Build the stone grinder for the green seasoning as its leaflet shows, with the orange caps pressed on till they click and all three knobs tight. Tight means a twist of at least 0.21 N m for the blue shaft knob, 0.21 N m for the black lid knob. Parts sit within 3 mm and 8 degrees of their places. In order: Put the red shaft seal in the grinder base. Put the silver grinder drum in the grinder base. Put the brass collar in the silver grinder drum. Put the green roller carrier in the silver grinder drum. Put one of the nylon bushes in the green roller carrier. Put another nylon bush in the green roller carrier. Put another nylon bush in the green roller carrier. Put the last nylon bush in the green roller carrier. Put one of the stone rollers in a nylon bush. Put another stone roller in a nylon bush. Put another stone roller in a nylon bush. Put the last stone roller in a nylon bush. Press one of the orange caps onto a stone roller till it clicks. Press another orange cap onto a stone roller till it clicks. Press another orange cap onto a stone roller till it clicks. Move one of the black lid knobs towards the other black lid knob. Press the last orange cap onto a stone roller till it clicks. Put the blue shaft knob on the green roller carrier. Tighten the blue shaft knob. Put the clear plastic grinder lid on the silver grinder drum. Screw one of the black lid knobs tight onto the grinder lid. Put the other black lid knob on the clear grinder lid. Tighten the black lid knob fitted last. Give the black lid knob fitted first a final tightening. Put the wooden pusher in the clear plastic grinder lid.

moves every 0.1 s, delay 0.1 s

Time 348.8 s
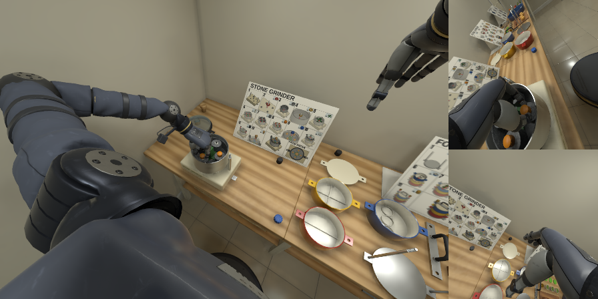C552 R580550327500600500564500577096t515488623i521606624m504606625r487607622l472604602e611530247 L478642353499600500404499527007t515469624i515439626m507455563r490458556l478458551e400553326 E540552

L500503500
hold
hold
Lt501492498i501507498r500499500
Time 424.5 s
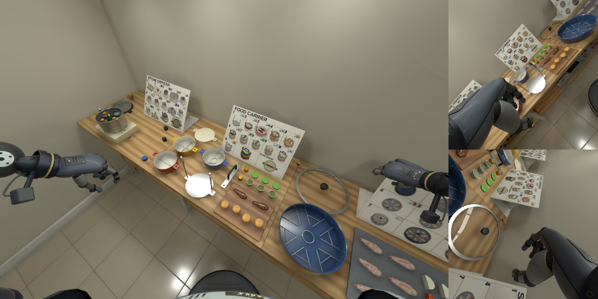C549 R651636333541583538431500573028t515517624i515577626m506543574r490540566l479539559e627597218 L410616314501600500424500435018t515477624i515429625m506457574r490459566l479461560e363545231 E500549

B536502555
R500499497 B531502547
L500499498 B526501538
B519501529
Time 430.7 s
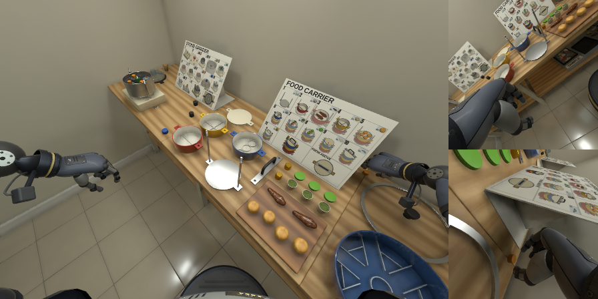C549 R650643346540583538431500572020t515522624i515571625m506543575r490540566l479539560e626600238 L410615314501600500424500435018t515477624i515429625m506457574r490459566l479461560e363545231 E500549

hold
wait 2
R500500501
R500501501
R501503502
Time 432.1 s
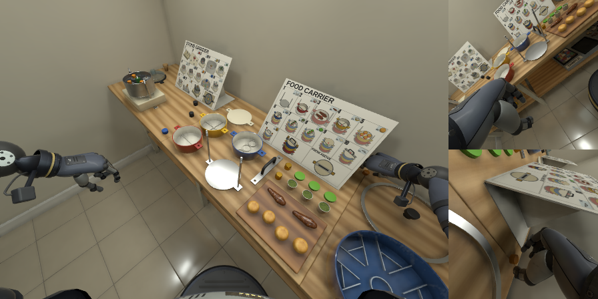C549 R651647349540583539431500572020t515522624i515571625m506543575r490540566l479539560e624602241 L410615315501600500424500435018t515477624i515429625m506457574r490459566l479461560e363545231 E500549

R501505501
R500505501
R500505500
R500504500
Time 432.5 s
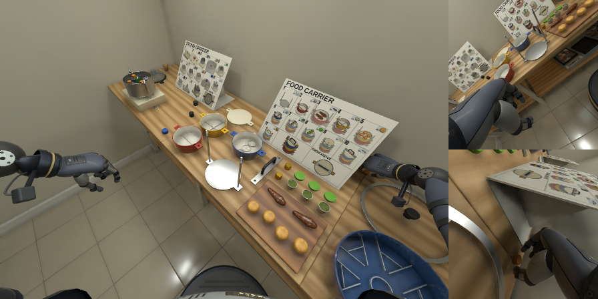C549 R651649350540583539431500572020t515522624i515571625m506543575r490540566l479539560e624603242 L410615315501600500424500435018t515477624i515429625m506457574r490459566l479461560e363545231 E500549

R500503500
hold
hold
hold
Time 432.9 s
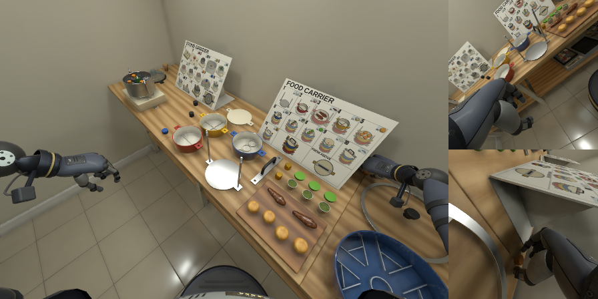C549 R652651350540583539431500572020t515522624i515571625m506543575r490540566l479539560e623603243 L410615315501600500424500435018t515477624i515429625m506457574r490459566l479461560e363545231 E500549

R501500500t500504500i500496500
hold
R501501500i500496500
R501501500t500503500i500496500
R501500500t500503500i500496500
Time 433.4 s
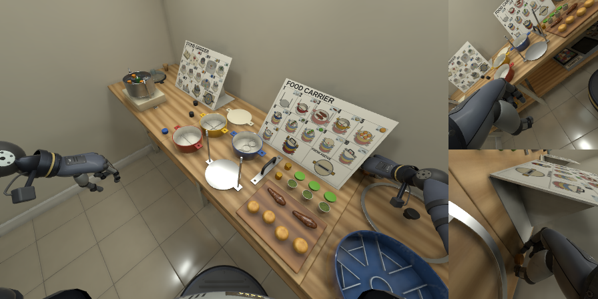C549 R652651350540583539431500572014t515526624i516567625m506543574r490540566l479539560e623603243 L410615315501600500424500435018t515477624i515429625m506457574r490459566l479461560e363545231 E500549

Ri500496500
Rt500503500i500496500
Rt500503500i500496500
Rt499500500i500499500
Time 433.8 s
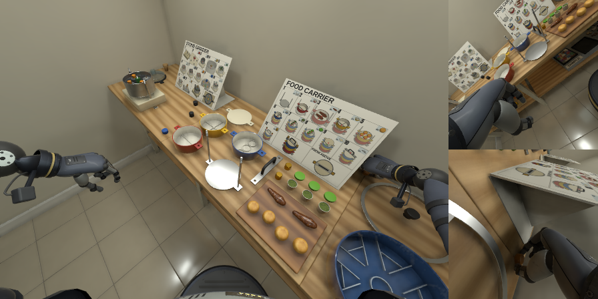C549 R652651350540583539431500572009t515529624i516563626m506543575r490540566l479539560e623603243 L410615315501600500424500435018t515477624i515429625m506457574r490459566l479461560e363545231 E500549

Rt500504499i500495498m500500499r500500499l500500499
Rt500509498i501491497m500500497r500500497l501500497
Rt501510497
Ri501491498m500500497r500500497l501501497
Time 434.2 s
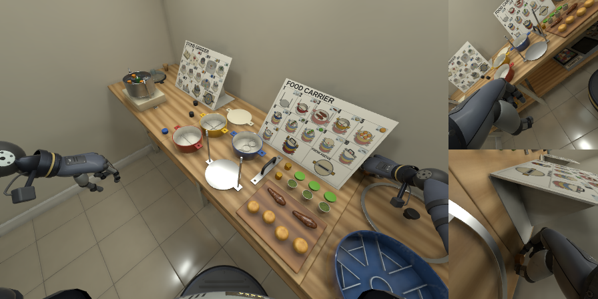C549 R652651350540583539431500572008t515529624i515561625m506543573r490540565l479539558e623603243 L410615315501600500424500435018t515477624i515429625m506457574r490459566l479461560e363545231 E500549

Rm500500497r500500497l501500497
Rt501508498m500500497r500500497l500500498
R500497499m500500497r500500497l500500498
R499493497
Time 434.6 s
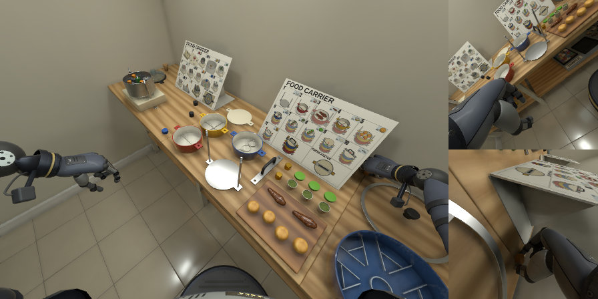C549 R652650350540583539431500572007t515530624i515561625m507544569r490540561l479540555e623603243 L410615315501600500424500435018t515477624i515429625m506457574r490459566l479461560e363545231 E500549

R498488495m500500497r500501497l500501498
R497485492
R497483486m500500497l500501498
R496484481m500500497r499501498
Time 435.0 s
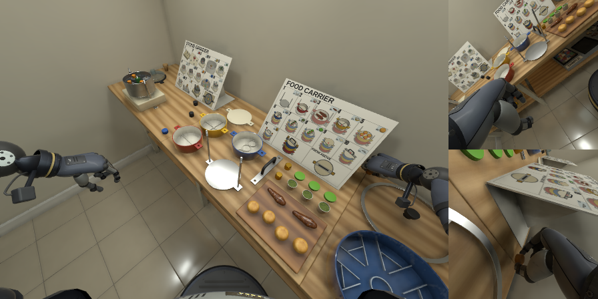C549 R651644346541583539431500572008t515530624i515561625m507544566r490541558l479541552e626600237 L410615314501600500424500435018t515477624i515429625m506457574r490459566l479461560e363545231 E500549

R496485479
R496485479
R495485479m500501499r500502499l500501499
R495485479
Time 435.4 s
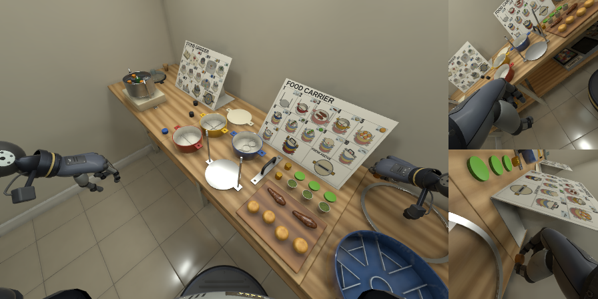C549 R649638338540583539431500572008t515530624i515561625m507544563r490541556l478541551e627598230 L410615315501600500424500435018t515477624i515429625m506457574r490459566l479461560e363545231 E500549

R493484481
R491484482
R489483483
R488483484
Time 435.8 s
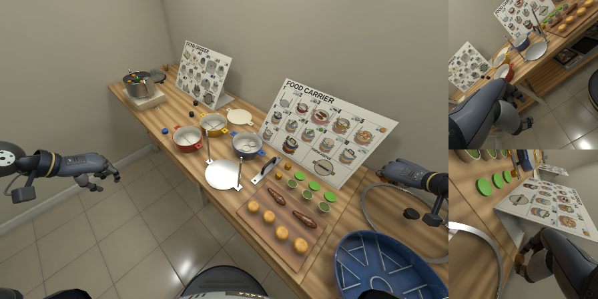C549 R645630328540583539431500572008t515530624i515561625m507545563r490543556l478542551e626597218 L410615315501600500424500435018t515477624i515429625m506457574r490459566l479461560e363545231 E500549

R489485486
R490487488
R493490492
R495494495
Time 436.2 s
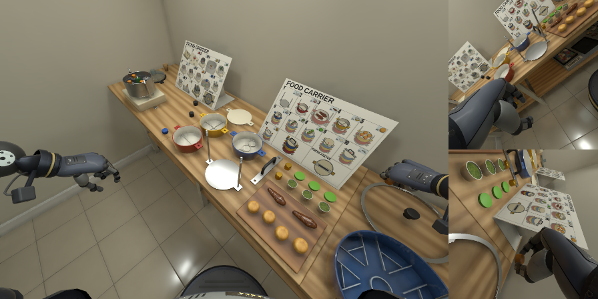C549 R641625323541583539431500572008t515530624i515561625m507545563r490543556l478542551e625597214 L410615315501600500424500435018t515477624i515429625m506457574r490459566l479461560e363545231 E500549

R498497498
hold
hold
hold
R500497500e501494499 L500497500e500497500
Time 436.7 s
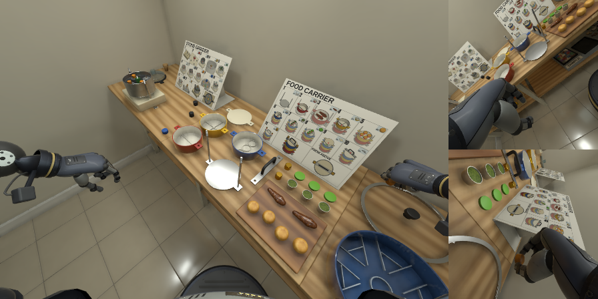C549 R641624323540583539431500572008t515530624i515561625m507545563r490543556l478542551e624597213 L410615315501600500424500435018t515477624i515429625m506457574r490459566l479461560e363545231 E500549

R500492500e501489499 L500491500e500491500
R500486500e500485500 L500485500e500485500
R500481499e500481500 L500481499e500481500
R500475499e501478500 L500476500e500478499
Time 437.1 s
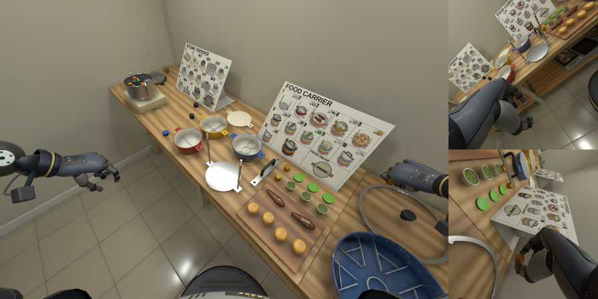C549 R641624323540583539431500572008t515530624i515561625m507545563r490543556l478542551e625597213 L410615315501600500424500435018t515477624i515429625m506457574r490459566l479461560e363546231 E500549

R500474500e501478501 L500475500e500479499
R500476501e501478501 L500476500e500479499
R500478500t500508498i502490497e500479500 L500478500e500479500
R500480500e500479500 L500480500e500479500
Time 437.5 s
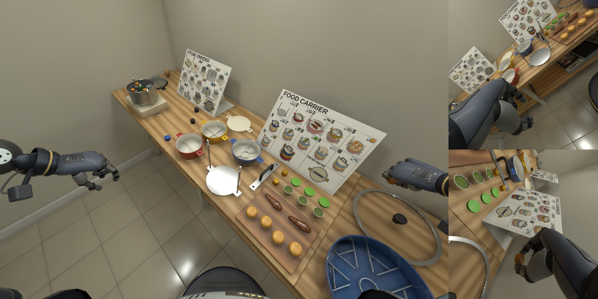C549 R641622322540583539431500572008t515530624i515561625m507545563r490543556l478542551e625595213 L410614314501600500424500435018t515477624i515429625m506457574r490459566l479461560e363545230 E500549

R500479500e500479500 L500479500e500479500
R500479500e500479500 L500479500e500479500
R500479500e500479500 L500479500e500479500
R500479500e500479500 L500479500e500479500
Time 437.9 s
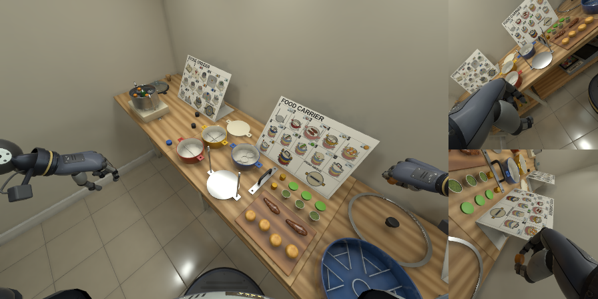C549 R641622323540583539431500572008t515530624i516561625m507545563r490543556l478542551e625597213 L410614314501600500424500435018t515477624i515429625m506457574r490459566l479461560e363546230 E500549

R500480500e500480500 L500480500e500479500
R500481500e500481500 L500480500e500480500
R500482500e500481500 L500481500e500481500
R500481500e500481500 L500482500e500481500
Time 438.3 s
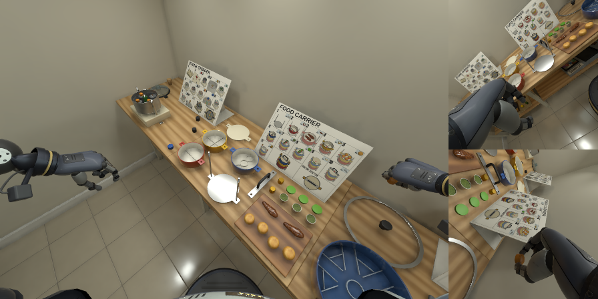C549 R641622323540583539431500572008t515530624i516561625m507545563r490543556l478542551e625595213 L410614315501600500424500435018t515477624i515429625m506457574r490459566l479461560e363544230 E500549

R500481500e500481500 L500482500e500481500
R500480500e500481500 L500481500e500481500
R500483500e499481500 L500483500e500482500
R500488500e498483499 L500488500e500483501
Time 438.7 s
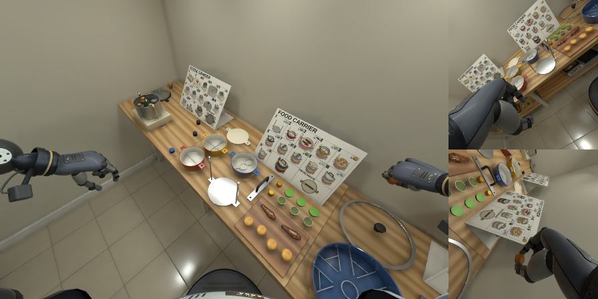C549 R641622323540583539431500572008t515530624i516561625m507545563r490543556l478542551e625596213 L410614315501600500424500435018t515477624i515429625m506457574r490459566l479461560e363546230 E500549

R500494499 L500494500
hold
hold
hold
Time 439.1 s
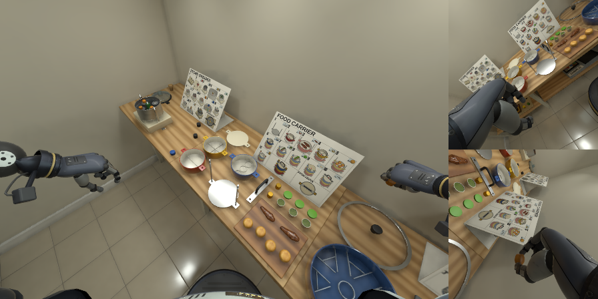C549 R641624322540583539431500572008t515530624i516561625m507545563r490543556l478542551e625596213 L410616315501600500424500435018t515477624i515429625m506457574r490459566l479461560e363545231 E500549

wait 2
B500500503
B500500511
B500500521
R499500501 B500500531
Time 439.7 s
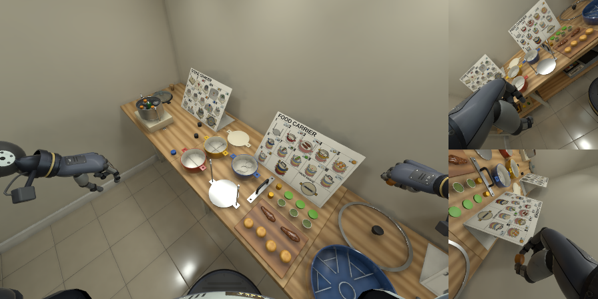C549 R641624322540583539431500572008t515530624i516561625m507545563r490543556l478542551e625596213 L410615315501600500424500435018t515477624i515429625m506457574r490459566l479461560e363545231 E500549

R498499501 L498500499 B499500540
B499500548
R499499500 B500500557
B500500563
